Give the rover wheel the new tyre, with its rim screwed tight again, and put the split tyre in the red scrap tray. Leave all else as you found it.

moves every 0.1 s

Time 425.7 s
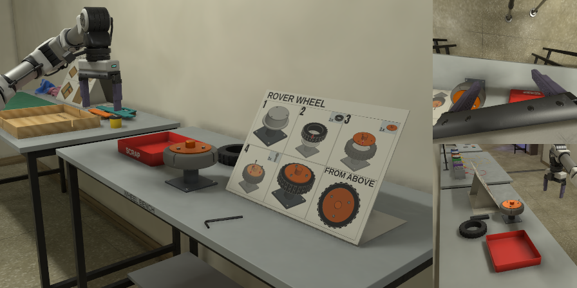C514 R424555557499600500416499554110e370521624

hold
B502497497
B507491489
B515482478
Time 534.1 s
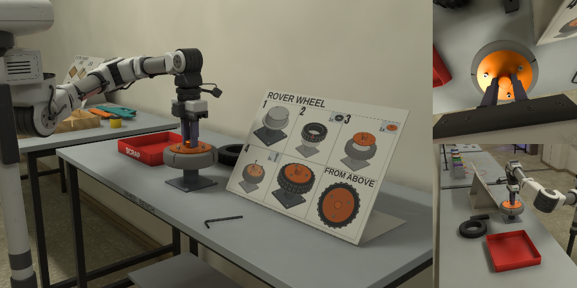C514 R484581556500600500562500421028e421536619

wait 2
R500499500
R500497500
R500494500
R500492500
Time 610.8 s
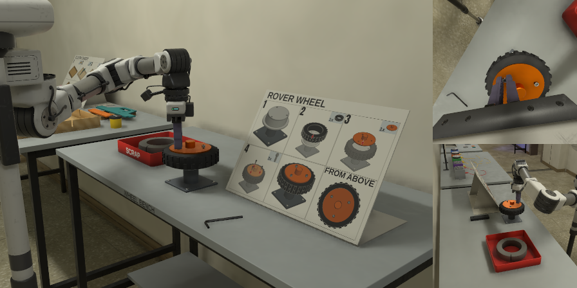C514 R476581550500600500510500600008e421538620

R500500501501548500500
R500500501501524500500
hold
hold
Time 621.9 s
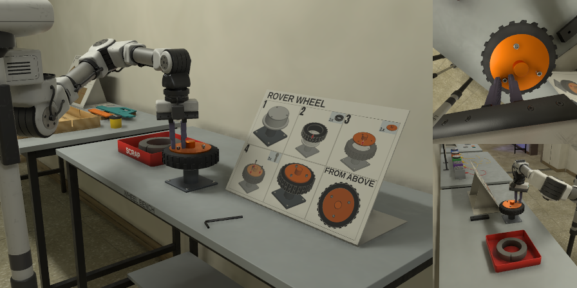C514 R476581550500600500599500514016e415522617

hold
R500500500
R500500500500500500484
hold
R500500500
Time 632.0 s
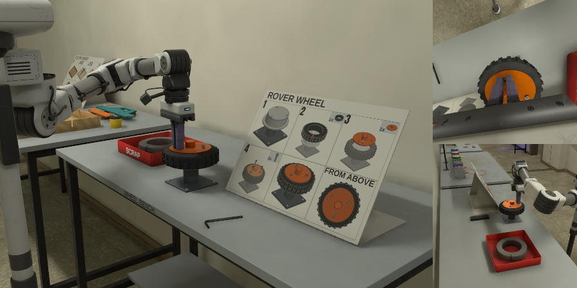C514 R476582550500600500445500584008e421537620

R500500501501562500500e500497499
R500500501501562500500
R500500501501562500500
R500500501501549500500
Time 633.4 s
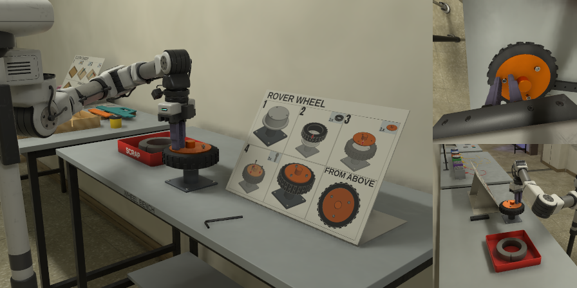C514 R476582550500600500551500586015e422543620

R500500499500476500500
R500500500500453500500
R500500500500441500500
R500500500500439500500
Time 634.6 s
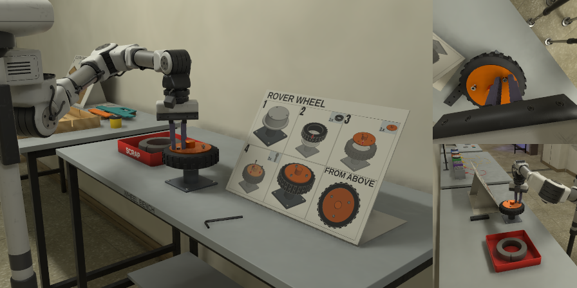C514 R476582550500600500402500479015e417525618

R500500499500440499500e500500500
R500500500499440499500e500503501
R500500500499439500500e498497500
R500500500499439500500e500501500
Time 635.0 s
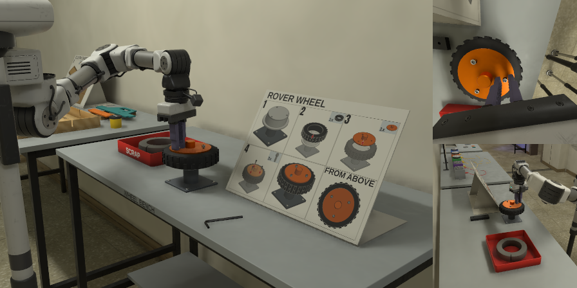C514 R476582550500600500454500411015e417525618

R500500500500439500500e499497499
R500500500500439500500e501501500
R500499500500439500500e500499500
R500500500499439499500e501504501
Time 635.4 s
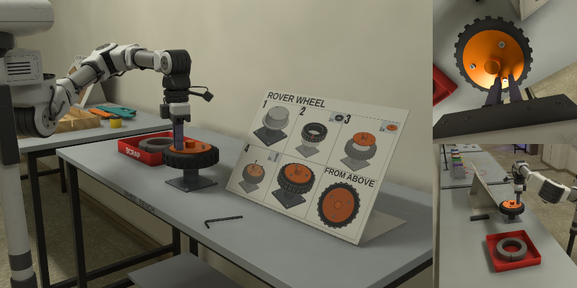C514 R476582550500600500539500408015e417525618

R500500500500439499500e499499500
R500500500499439500500e501502500
R500500500499440500500e498494498
R500500500499444500500e500500500
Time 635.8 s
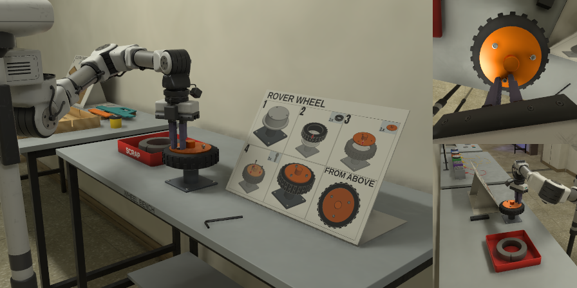C514 R476582550500600500596500472015e416525618

R500500500500463500500e502505501
hold
hold
hold
R499500500500500500484
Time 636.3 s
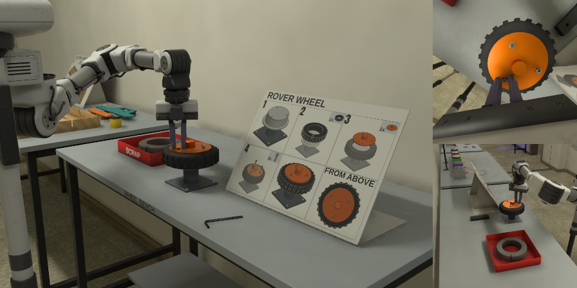C514 R476582550500600500600500504015e417526618

hold
R500500500
hold
hold
hold
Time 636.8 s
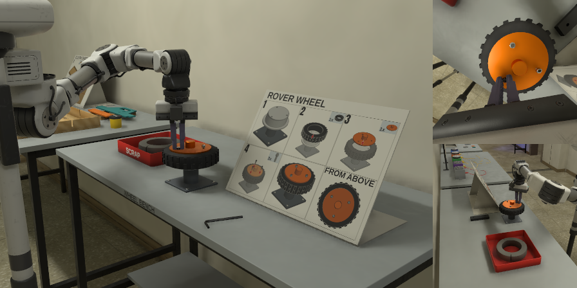C514 R476582550500600500600500504009e417526618

R500500500500504500500
R500500500500524500500
R500500500501546500500
R500500500501558500500e509524504
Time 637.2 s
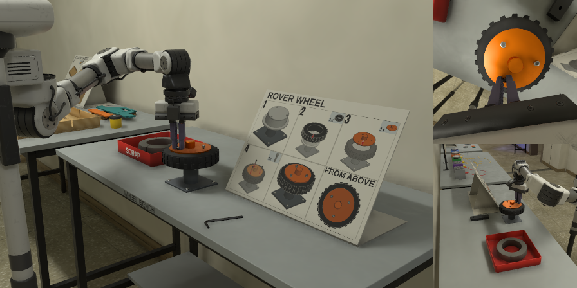C514 R476582550500600500596500471008e418529619

R500500500501560500500
R500500500500560500500
R500500500500560501500e502507501
R500500500501560501500
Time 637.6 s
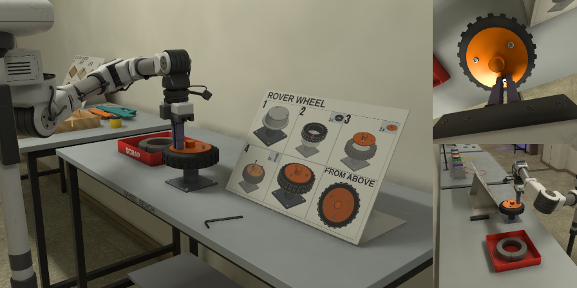C514 R476582550500600500539500408008e421537620

R500500500501559500500e500499500
R500500500500560500500e499498500
R499500501500560500500e499500500
R500500501501560500500e499499500
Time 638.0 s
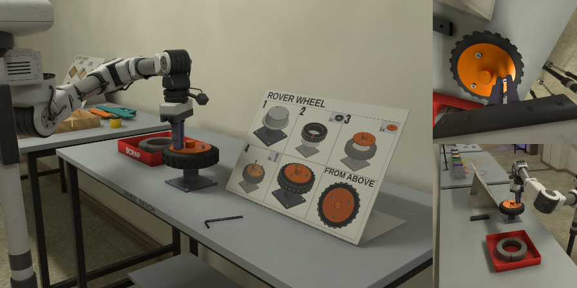C514 R476582550500600500465500406008e421537620

R500500501501560500500
R500500501501560500500e499498500
R500500501501560500500e500500500
R500500501501560500500e499495499
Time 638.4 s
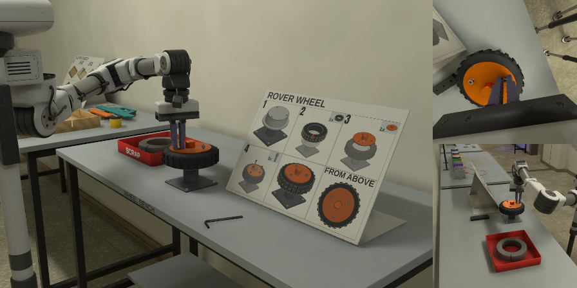C514 R476582550500600500403500477008e421538620

R500500501501560500500e500498499
R500500501501560500500e500498499
R500500501501560500500e500498499
R500500501501560500500e501502500
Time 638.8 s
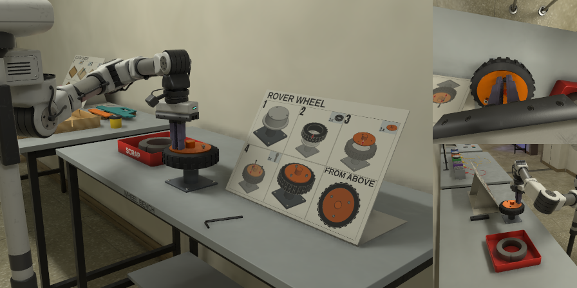C514 R476582550500600500419500559008e420537620

R500500501501560500500e500497499
R500500500501560500500
R499500500501560500500e500497499
R499500500501561500500e499498500
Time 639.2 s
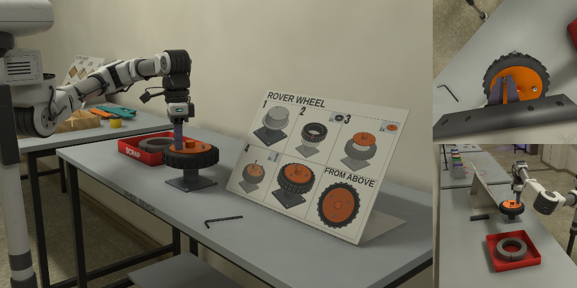C514 R476582550500600500492500600009e421538620

R499500501501557500500
R500500501501536500500
R501500500501514500500
hold
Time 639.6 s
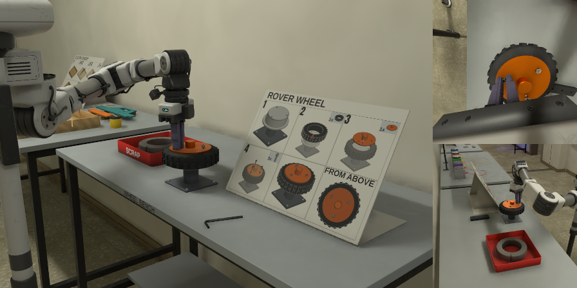C514 R476582550500600500545500589008e421539620

R500500500500500500500
R500501500499499500514
R500501500500499500511
R500501500500500500500
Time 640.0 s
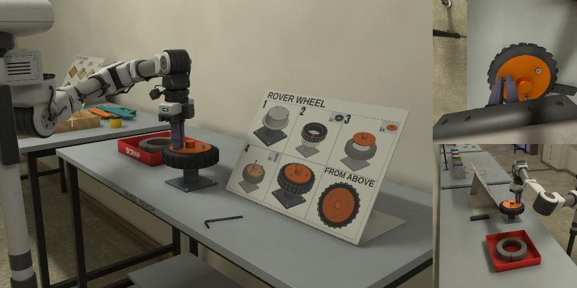C514 R476582550500600500545500589008e421539620

hold
R500500500500496500500
R500495500500476500500
R500491500500456500500
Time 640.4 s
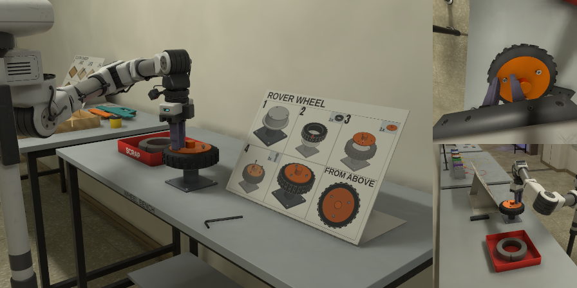C514 R476581550500600500533500594022e421538619

R501490499500445500500
R502492497499443500500
R504496495499442499500
R506498494499442499500
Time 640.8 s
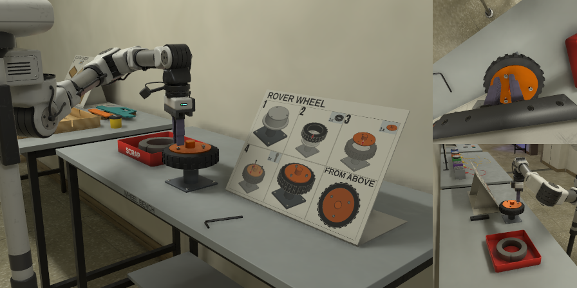C514 R477578549500600501454500589019e419527617

R507499493499442500500e506490493
R508500493499442500500e509496494
R510501494499443500500e511502495
R510500496500443500500e509498495
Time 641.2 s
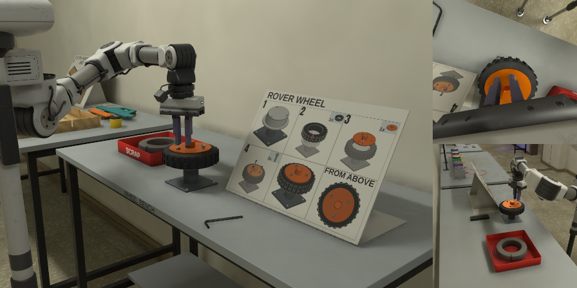C514 R480578546500600500403500525019e422524615

R510500497500442500500e509501496
R510499498500442499500e507499496
R510500499499442499500e507504497
R510500500499442499500e505500497
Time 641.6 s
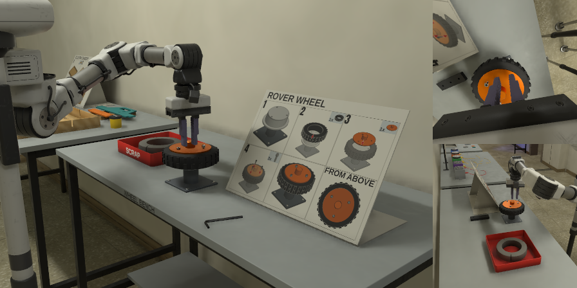C514 R484578545500600501411500454019e425524613

R510500502499442500500e506504498
R510500503500443500500e504497497
R510500504500443500500e504503499
R509500506500442499500e501499499
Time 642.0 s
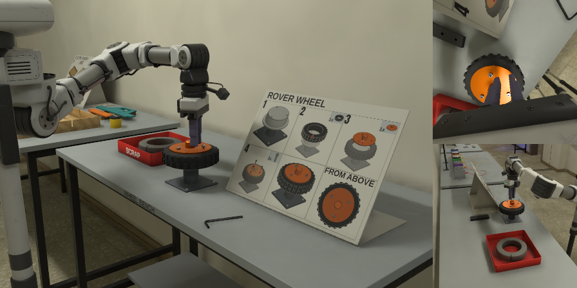C514 R488578546500600501474501403019e427524612

R508500507499442499500e500502501
R508499508499442500500e499500501
R506500508499443500500e497495499
R505501509500443500500e498500501
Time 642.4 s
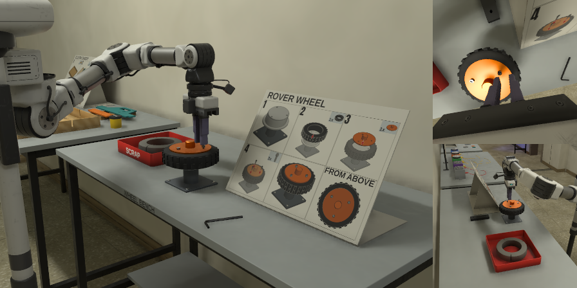C514 R492578549500600500555500417019e427524612

R504501509500442500500e498500501
R504503507500442500500e499503502
R502506504500442500500e500504502
R500508501500446500500e499498500
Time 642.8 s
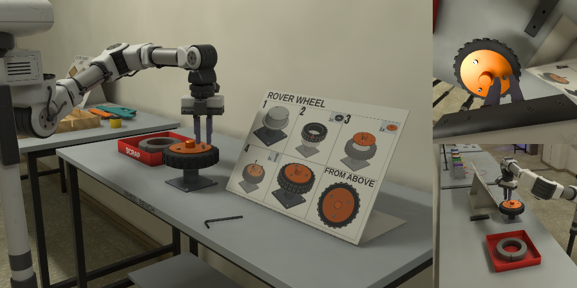C514 R493579552500600500600500495019e427525613

R500506500500466500500e498495499
R500502500500487500500
hold
hold
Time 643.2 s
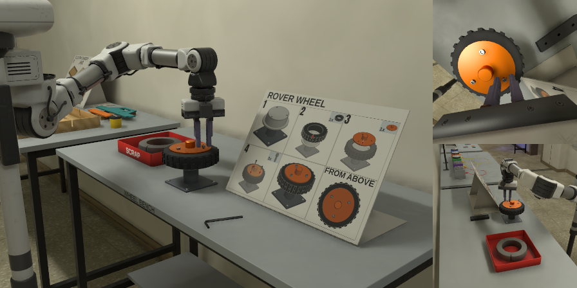C514 R493581553500600500597500526019e426524612

R500500500500500500481
R500500501
hold
R500500500500505500500
R500500500500525499500
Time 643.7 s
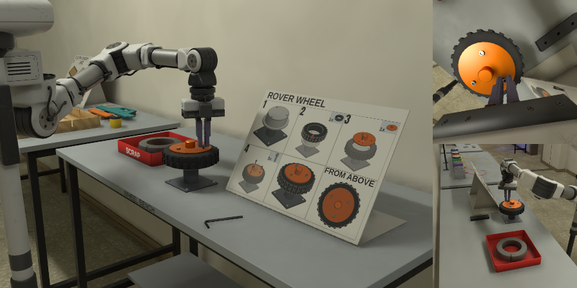C514 R493581553499600500597500524008e426524612

R500501500500547499500
R500501500500559500500
R500501500501562500500
R500501500501562500500e506520503
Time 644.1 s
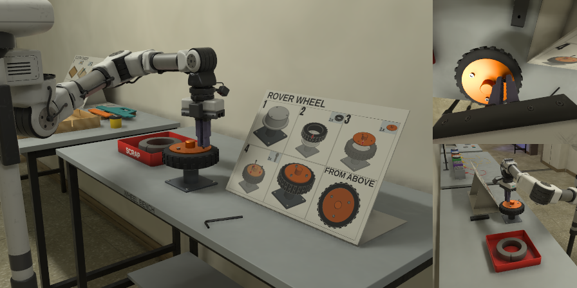C514 R493581553500600500580500440008e428530614

R499501500501562500500
R499501500501562501500
R499501500501562501500e502507501
R499501501501562501500e500502501
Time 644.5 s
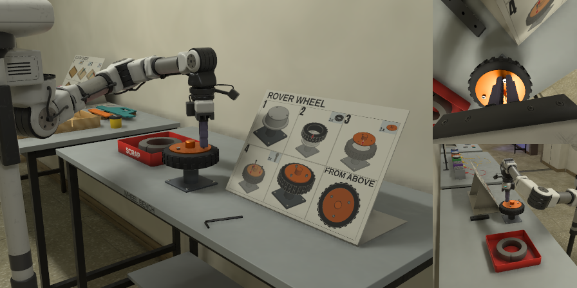C514 R493581553500600500503500400008e430536614

R499501501500562500500
R499501501501562501500e499500501
R499501501501562501500e499497500
R499501501501562500500
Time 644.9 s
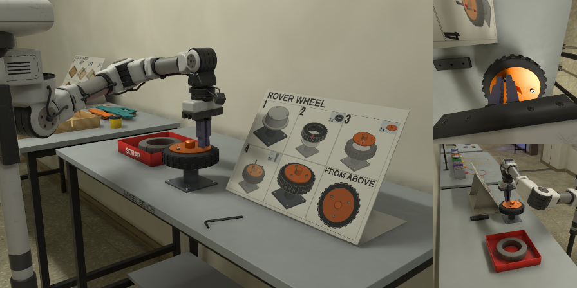C514 R493581552500600500424500436008e430537615

R499501501501562500500e498496500
R499501502501562500500
R500501502502562500500
R500501502502562501500e500496499
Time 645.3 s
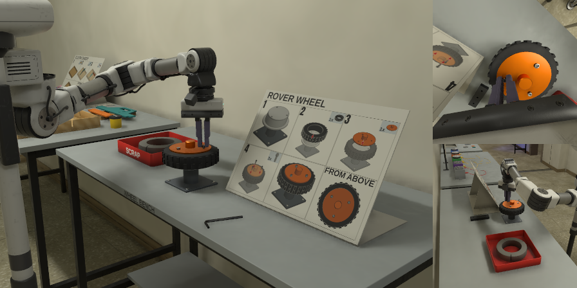C514 R493581552500600500402500520008e430538615

R500501502502562500500
R500501502501562500500e500501500
R500501502501562500500e498495500
R500501502501562500500
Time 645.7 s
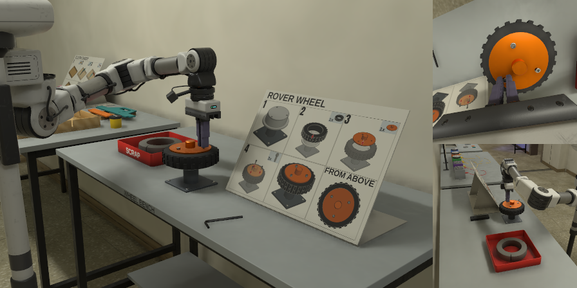C514 R493581552500600500455500589008e429537615

R500501501501562500500e501502500
R500501501501562500500e500497499
R501501501502558500500
R501501501501537500500
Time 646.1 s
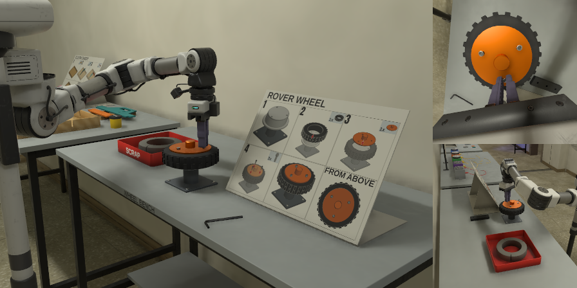C514 R493581553500600500536500593008e430537615

hold
hold
hold
R500501501500500500514
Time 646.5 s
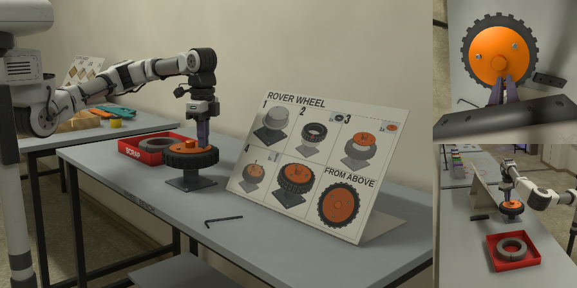C514 R493581553500600500541500591008e430538615

R500501501501500500508
hold
hold
hold
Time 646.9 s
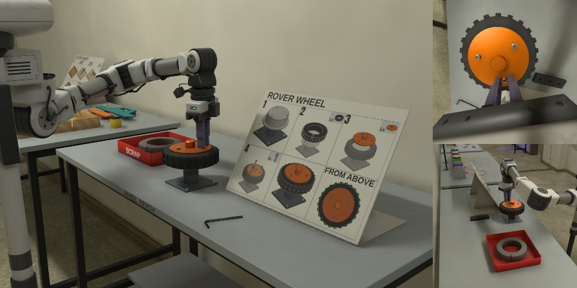C514 R493581553500600501541500591016e430538615

hold
R500499499500486499500
R500499500499463499500
R500500500499445500500
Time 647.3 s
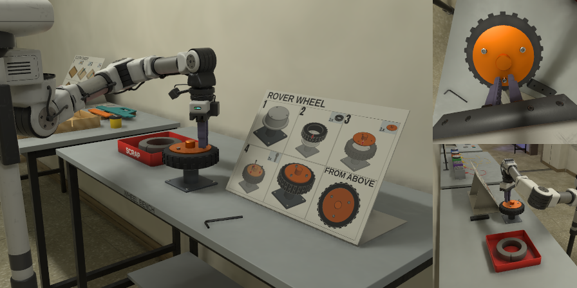C514 R493581553500600500508500600016e429536615

R500500500499439500500
R500500500499438500500e494479497
R500500500499438500500
R500500500499438500500
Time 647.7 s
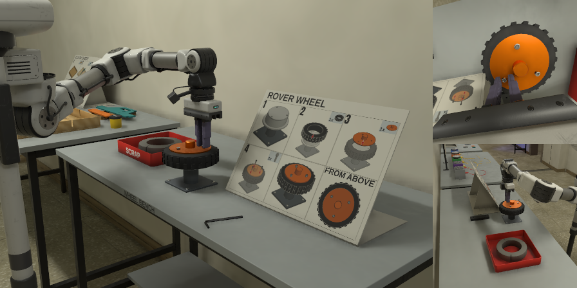C514 R493581553500600500427500568016e427528614

R500500499499438500500e498493498
R500500500500438500500e499497499
R501500500500438500500e500498499
R501500500500438499500e500500500
